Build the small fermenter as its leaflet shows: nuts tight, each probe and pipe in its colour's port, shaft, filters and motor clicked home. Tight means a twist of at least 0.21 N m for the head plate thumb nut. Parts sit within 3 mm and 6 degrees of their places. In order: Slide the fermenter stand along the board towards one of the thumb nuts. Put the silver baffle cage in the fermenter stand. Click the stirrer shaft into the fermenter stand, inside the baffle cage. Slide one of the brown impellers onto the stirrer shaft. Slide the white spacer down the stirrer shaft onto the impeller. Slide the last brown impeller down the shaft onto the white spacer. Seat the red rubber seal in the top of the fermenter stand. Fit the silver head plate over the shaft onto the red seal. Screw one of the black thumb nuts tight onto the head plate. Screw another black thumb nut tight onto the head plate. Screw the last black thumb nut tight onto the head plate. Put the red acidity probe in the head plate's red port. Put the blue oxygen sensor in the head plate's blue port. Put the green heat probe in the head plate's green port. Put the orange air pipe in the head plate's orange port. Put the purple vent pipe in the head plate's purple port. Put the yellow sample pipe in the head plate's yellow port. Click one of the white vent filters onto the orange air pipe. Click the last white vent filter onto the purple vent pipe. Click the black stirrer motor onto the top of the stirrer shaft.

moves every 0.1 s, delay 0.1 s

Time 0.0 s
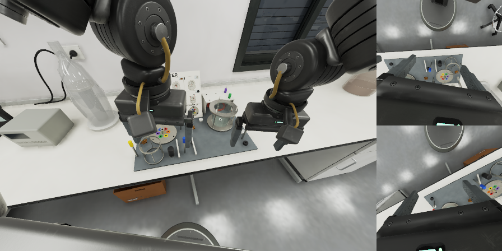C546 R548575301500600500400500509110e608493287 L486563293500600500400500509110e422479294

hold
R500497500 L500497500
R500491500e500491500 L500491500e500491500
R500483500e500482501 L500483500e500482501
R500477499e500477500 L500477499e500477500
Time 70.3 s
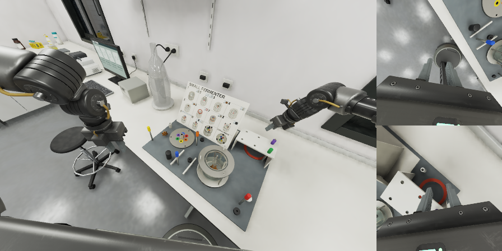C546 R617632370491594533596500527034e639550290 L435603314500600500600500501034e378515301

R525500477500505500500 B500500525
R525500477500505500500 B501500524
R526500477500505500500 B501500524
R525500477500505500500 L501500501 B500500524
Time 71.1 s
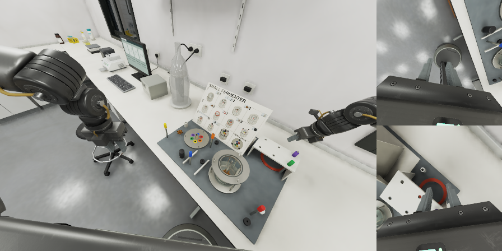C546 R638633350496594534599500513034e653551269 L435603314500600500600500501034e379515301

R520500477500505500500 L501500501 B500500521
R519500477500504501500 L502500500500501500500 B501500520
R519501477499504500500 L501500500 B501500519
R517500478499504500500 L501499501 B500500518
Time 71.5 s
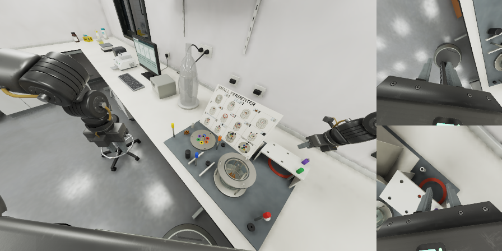C546 R646634342498594535600500506034e657553259 L436605314500600500600500501034e379516302

R515499479500504500500 L501500501 B500500518
R515499479500504500500 L501500501 B501500517
R514500481500504500500 L502500501 B501500515
R513500481500503500500 L502500501500501500500 B500500514
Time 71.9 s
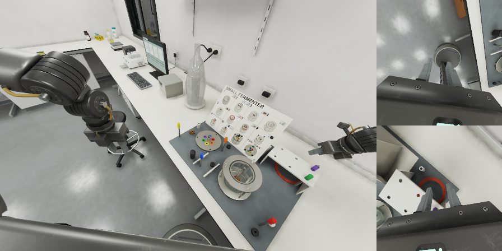C546 R654634331500594534600500500034e660553249 L436605315500600500600500500034e380515303

R512500482500503500500 L502500501 B500500513
R511500483500503500500 L502500501 B500500512
R510500485500503500500 L502500501 B500500510
R509500486500502500500 L502500501500501500500 B500500509
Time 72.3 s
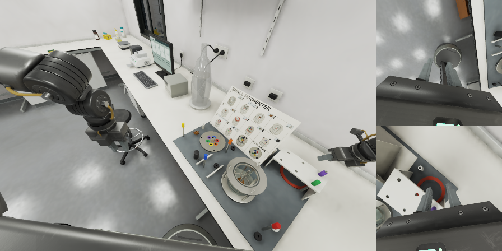C546 R659634325502594534600500496034e661554241 L437605315500600500600500500034e380515303

R508500487500502500500 L502500501 B501500508
R506500490500502500500 L502500501 B501500507
R506500491500502500500 L502500502 B500500505
R505500492 L502500502500501500500 B500500504
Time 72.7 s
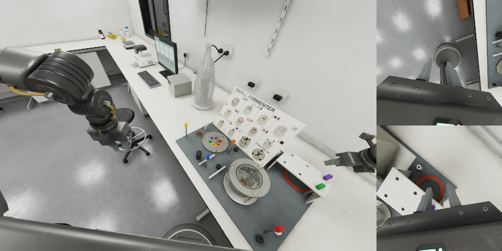C546 R663634318503594534600500492034e662555235 L438605315500600500600500499034e381515304

R504500493500501500500 B500500503
R503500495 L502499500
R502500496500501500500 L502500501
R502500496 L502500502500501500500
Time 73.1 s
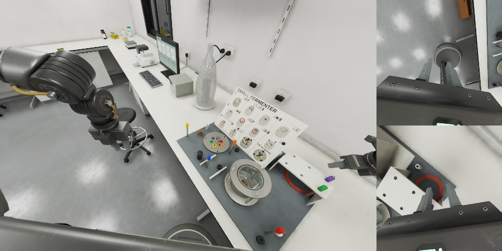C546 R665634316503594534600500490034e662555233 L439605316500600500600500498034e382515305

hold
hold
hold
R498500503499504500500
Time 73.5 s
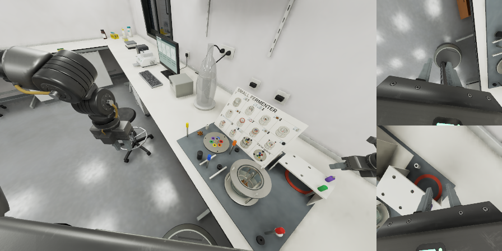C546 R665634315504594534599500490034e662555231 L439605316500600499600500497034e383515305

R497500506497508500500
R495500509495512501500
R493501512494516502500
R492501514493518502500
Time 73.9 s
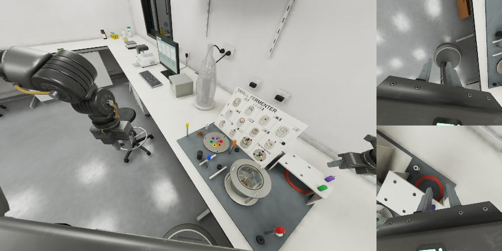C546 R664634317506595530598500479034e662555237 L439605316500600500600500497034e383515306

R493500513493518502500
R493501513494518503500
R492502513494518503500
R492503513494518503500
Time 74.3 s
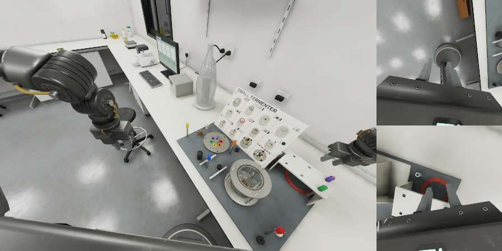C546 R661634322509598519589500454034e660553251 L439605316500600500600500497034e383515305

R492504513494518504500
R492506513495518504500e489497530 Le500500500
R492506513495518504500e487494530
R491506513496518505500e487492528
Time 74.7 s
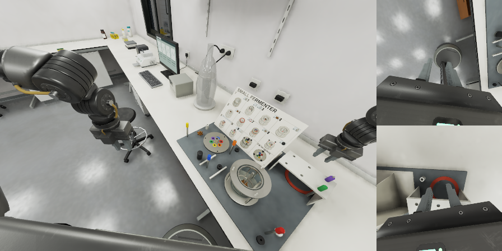C546 R658637328507599508573500432034e655553264 L439605316500600500600500497034e383515305

R491506512496518505500e488495525
R492507513496518506500e486496526
R492507514497518506500e486500524
R492506514497517506500
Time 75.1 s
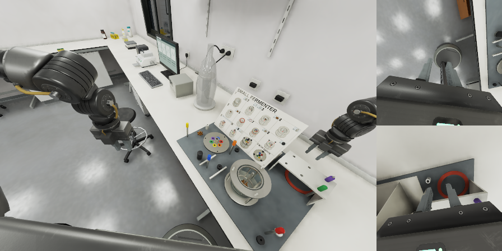C546 R654639333500600500552500415034e649550276 L439605316500600500600500497034e383515305

R492507513497517506500
R491508514498518506500
R491510513499517506500
R494513509499512504500
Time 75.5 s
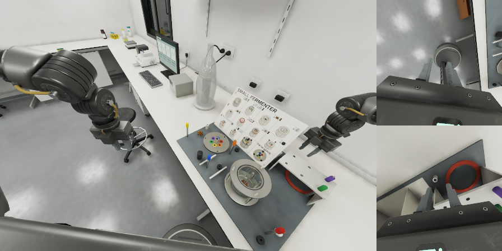C546 R650642339491600497528500404034e643553285 L439605316500600500600500497034e383515305

R497514505500507502500
R499509502500503501500
R500503500
hold
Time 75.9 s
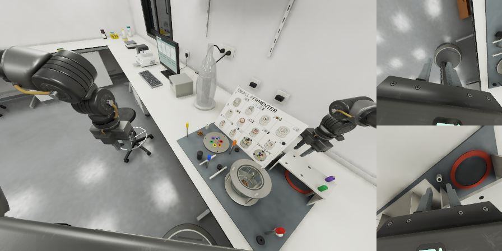C546 R649647342487599498515500401034e640558289 L439605316500600500600500497034e383515305

hold
R499507499
R498516499
R498524499
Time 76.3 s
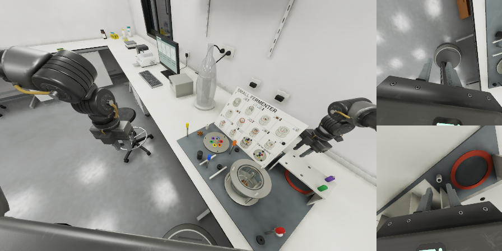C546 R648650342487599498516500401034e640558289 L439605316500600500600500497034e383515305

R498527499
R497525500
R497521500
R498516500
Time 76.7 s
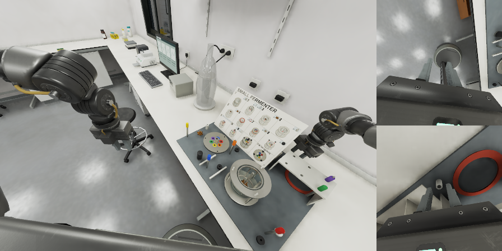C546 R647660342486599497516500401034e638565290 L439605316500600500600500497034e383515305

R498512500
R498506500
R500502499
hold
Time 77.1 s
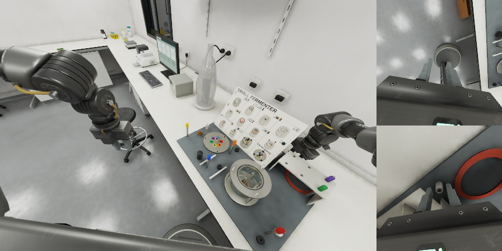C546 R646665342486599498516500401034e637568291 L439605316500600500600500497034e383515305

R500500499500500500466
hold
R500500500
hold
